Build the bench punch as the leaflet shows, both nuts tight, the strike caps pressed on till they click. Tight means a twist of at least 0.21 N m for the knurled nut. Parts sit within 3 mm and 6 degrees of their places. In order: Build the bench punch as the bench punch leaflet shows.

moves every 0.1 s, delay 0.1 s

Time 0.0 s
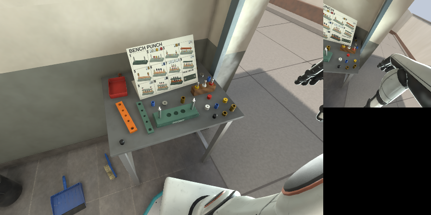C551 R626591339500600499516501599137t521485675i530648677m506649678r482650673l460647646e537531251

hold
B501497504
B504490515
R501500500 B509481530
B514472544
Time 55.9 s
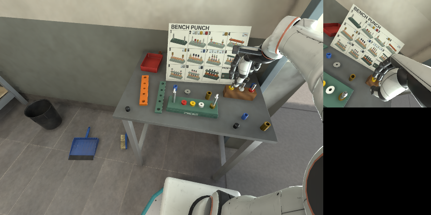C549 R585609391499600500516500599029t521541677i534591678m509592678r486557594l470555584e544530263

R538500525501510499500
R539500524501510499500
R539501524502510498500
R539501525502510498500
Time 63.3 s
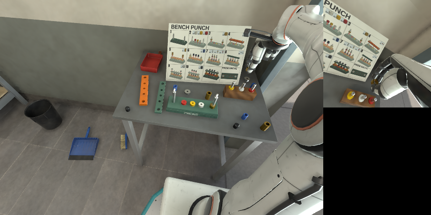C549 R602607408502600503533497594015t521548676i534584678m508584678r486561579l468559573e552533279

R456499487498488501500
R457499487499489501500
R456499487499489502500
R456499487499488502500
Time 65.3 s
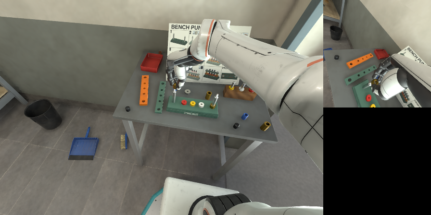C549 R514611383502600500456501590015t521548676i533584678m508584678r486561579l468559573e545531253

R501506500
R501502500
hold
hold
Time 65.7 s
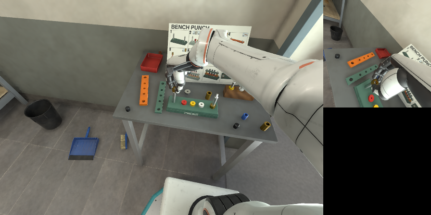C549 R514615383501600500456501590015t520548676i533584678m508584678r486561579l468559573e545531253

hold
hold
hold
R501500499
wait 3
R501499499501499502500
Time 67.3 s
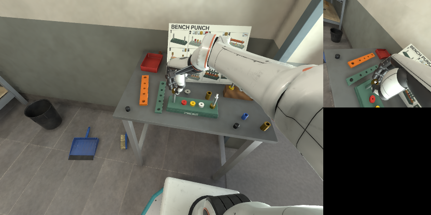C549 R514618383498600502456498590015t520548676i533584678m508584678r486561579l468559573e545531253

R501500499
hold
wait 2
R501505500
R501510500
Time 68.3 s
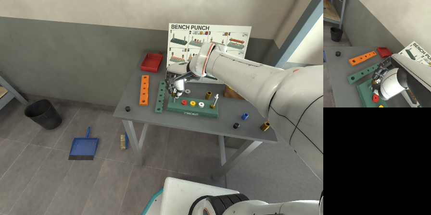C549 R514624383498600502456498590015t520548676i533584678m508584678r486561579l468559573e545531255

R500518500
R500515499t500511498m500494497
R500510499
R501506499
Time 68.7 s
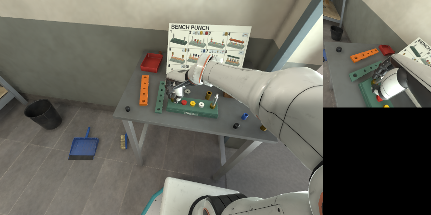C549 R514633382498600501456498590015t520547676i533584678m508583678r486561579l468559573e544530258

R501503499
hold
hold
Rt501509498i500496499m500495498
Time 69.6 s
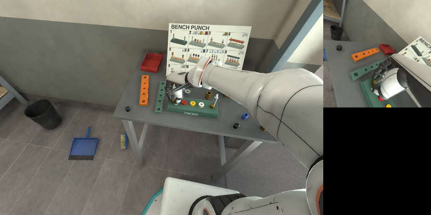C549 R514635382498600502456497590018t520546677i534585678m508585678r486561579l468559573e544530259

Rt500494500i500506500m500506500r500499502l500499502
Rt501488500i500512500m500513500r500500505l500500504
Rt501482499i500516500m501516500r500499506l501499505
Rt502479499i500514500m501514500r500495506l502496505
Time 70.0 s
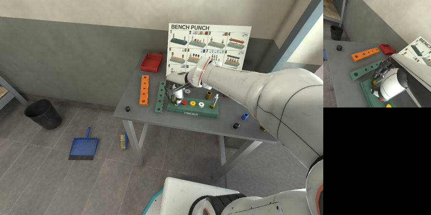C549 R514635382498600502456497590030t520540677i533591678m508592678r486560582l468558574e544530259

Rt501486499r500496506l502497505
Rt500498500r500500505l501499505
Rt500505501r500501505l500501504
Rr500500503l500500503
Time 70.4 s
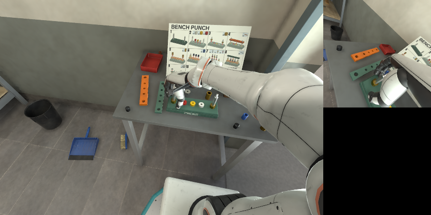C549 R514635382498600502456497590063t522522676i533605678m509605678r486557590l470555581e544530259

Rr500499502
Rr500500502
R500499500r500500501
Rt499501500
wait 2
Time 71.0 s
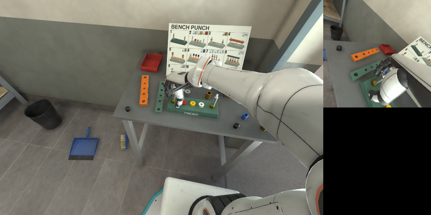C549 R513635382498600502456497590057t521527677i533605678m509606678r486557594l470555584e544530259

R501489499500497500500
R501477499499493500500
R501464500499490499500
R500457501499487498500
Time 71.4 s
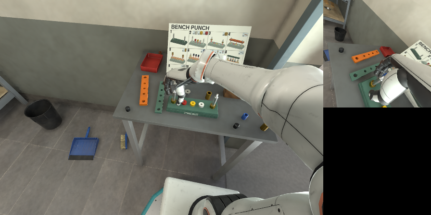C549 R514628382498600501450498586057t521527677i533605678m509606678r486557594l470555584e544531258

R498456503499486498500
R495462505498485499500
R490476508498484500500
R486489512499483500500
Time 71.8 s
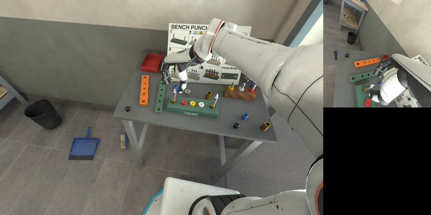C549 R512611384501600500432500574057t521527677i533605678m509606678r486557594l470555584e544530259

R482498514500483500500
R481501515500484501500
R480502516500483501500
R481502516500483501500
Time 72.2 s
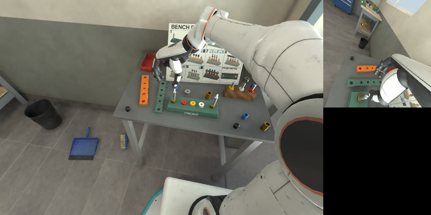C549 R503610390501600500416501554057t521527677i533605678m509606678r486557594l470555584e543531271

R481502516500484501500
R481502516500484501500
R481502515500484501500
R481502515500484501500
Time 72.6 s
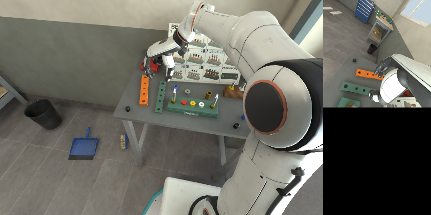C550 R494612397501600500405501530057t521527677i533605678m509606678r486557594l470555584e541534287

R480502515500484501500
R481503515500484501500
R482504514500484501500
R483508512500485500500
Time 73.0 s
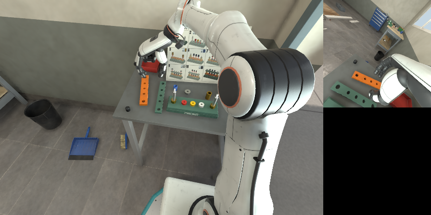C550 R485613404501600500400501505057t521527677i533605678m509606678r486557594l470555584e537541302

R483520512500491500500
R482531512500496501500
R483539510
R487540507
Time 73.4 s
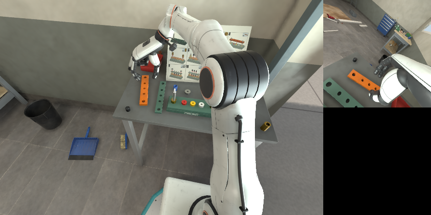C550 R477623410501600499400501492057t521528677i533605678m509606678r486557594l470555584e533549315

R493536503
R497530501
R500522499
R501514499
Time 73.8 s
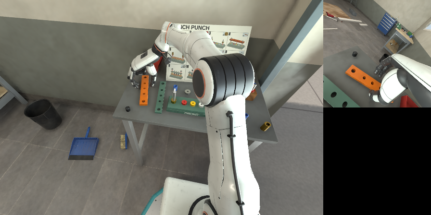C550 R474639411501600499400501493057t521528677i533605678m509606678r486557594l470555584e531553319

R501505499
hold
hold
hold
hold
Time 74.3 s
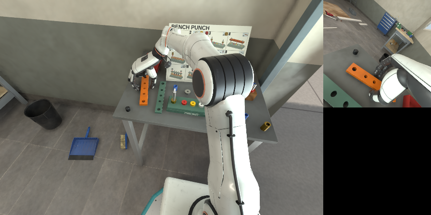C550 R474641411501600500400501493057t521528677i533605678m509606678r486557594l470555584e530554320

R500501498t500505500i500496500m500495500
R500502497
Rt500505500i500496500m500495500
Rt500504500i500496500m500495500
Rt500504500i500496500m500495500
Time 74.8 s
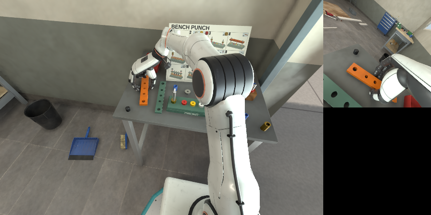C550 R473642411501600500400501493048t521532677i533602678m509601678r486557594l470555584e530554319

Rt500504500i500496500m500495500
Rt500505500i500496500m500495500
Rt500505500i500496500m500499500
Rt500501500i500496500m500501500
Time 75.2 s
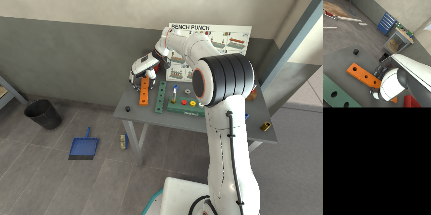C550 R473642411501600500400501493038t521537677i533596678m509595678r486557594l470555584e530554319

Rt500502499i501500500m500498499
Rt501510497i500496499m500493498r500500498l501500499
Rt502520495i499492498m499489497r500500496l501501496
Rt502526493i498488497m499487496r500500496
Rr500500496l501501496
Rm500487495r500500496l501501497
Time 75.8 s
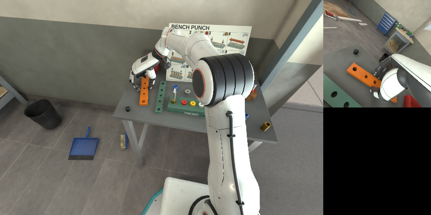C550 R473642411501600500400501493034t521540676i534595678m509595678r486557590l470556581e530554319

R501498499i499488497r500501496l501501497
R501496499r500501496l500501497
R500494499r500501496l500500497
R500492499r500501496l500500497
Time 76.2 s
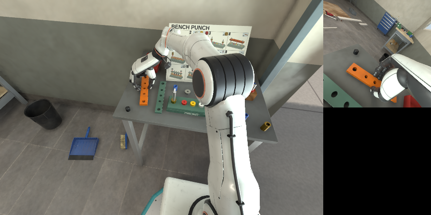C550 R473642411501600500400501493033t521540676i534594678m510594678r486558586l471557577e530553319

R501494499m499490497r500501496l500501497
R501491499t503520494m499490497
Rt503521494i499492498m499490497r499502498
Rt503522493i499492498m499490497l500501499
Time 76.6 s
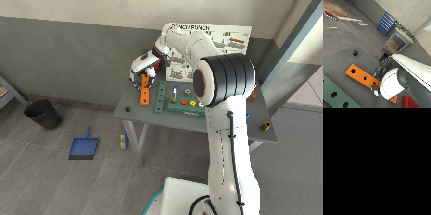C550 R474639411501600500400501493023t521545675i533589677m509590676r486559581l470558573e531553319

R500497499
hold
hold
hold
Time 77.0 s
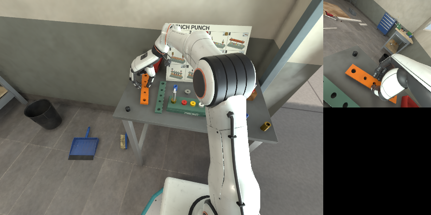C550 R473638411501600500400501493023t521546676i533589677m509590677r486560580l469559572e531553319

R500501499500500497500
R499503499501500494500
R497504499501500493500
R498502499501501494500
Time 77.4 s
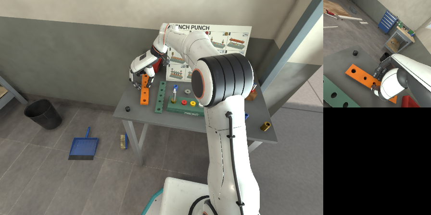C550 R473640411505600500400505493023t521546676i533589677m509590677r486560580l469559572e529553319

R499500499500501496500
hold
R501498499
R501498499501499500500
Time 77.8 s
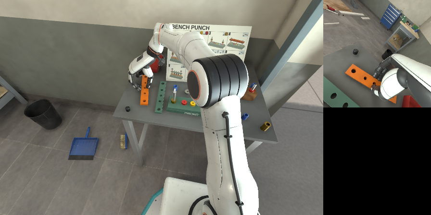C551 R476639405511599500401511496023t521546676i533589677m509590677r486560580l469559572e530552312

R501498499
hold
hold
Rt503523493i499491498m500489497r500501499
R501498498
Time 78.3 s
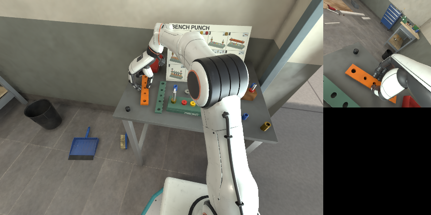C550 R473641411511599501401511493023t521546676i533589677m509590677r486560580l469559572e528554319

hold
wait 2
R501499499t502512497i499496499m499494498
Rt500500499i499500500m500499500
Rt500499500i500501500m500501500
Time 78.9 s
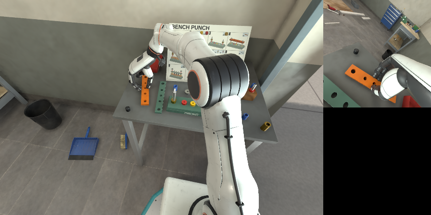C550 R473641411511599501401511493023t521545676i533589678m509590678r486561580l469559572e528553319

Rt500498500i500502500m500502500
Rt500498500i501503500m500503500
Rt500497500i500503500m500503500
Rt500491500i500509500m500508500r500500504l501498505
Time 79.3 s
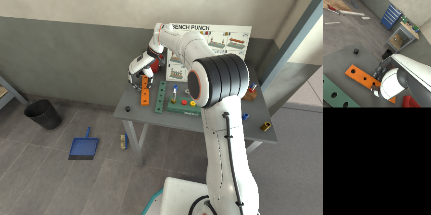C550 R473641411511599501401511493028t521543676i534592677m509592678r486561580l469559572e528553319

Rt500486501i500514501m500513500r500498505l500498504
Rt501486501i500513501m500512500r500497510l501497508
Ri500507500l500499505
Rr500500505l500500504
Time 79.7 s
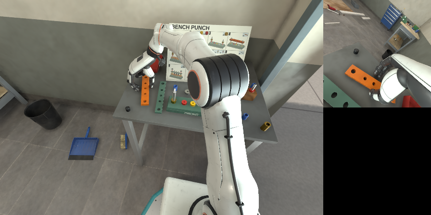C550 R473641411511599501401511493057t521528677i534606678m509606678r486558589l470556580e528553319

Rr500500503l500500502
Rr500500503l500500502
Rl501500502
Rr500499502l501500502
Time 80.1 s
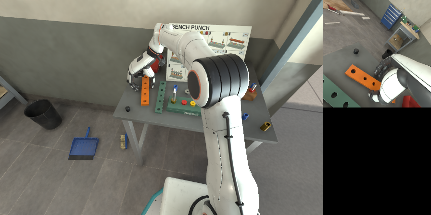C550 R473641411511599501401511493059t522527677i534606678m509606678r486558592l469556582e528553319

hold
Rl500499501
Rl500499501
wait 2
R503489499500500506500
R505481499500500511500
R505484499500500509500
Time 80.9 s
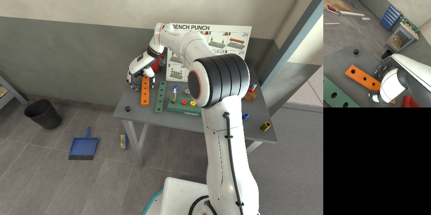C551 R477638405508600500400508495059t522527677i534606678m509606678r486557594l470555585e531551312

hold
hold
hold
hold
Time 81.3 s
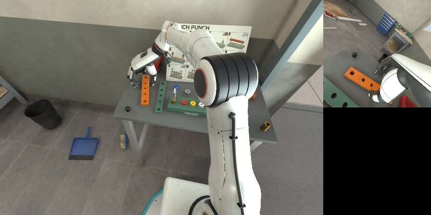C550 R473636411501600500400501493059t522527677i534606678m509606678r486557594l470555585e531552318

Rt500496501i499506502m499494497
Rt500483502i496520503m498475482
Rt500469501i492531501m498458454
Rt500468498i490533496m500465441
Rt500475496i492522495m501483450
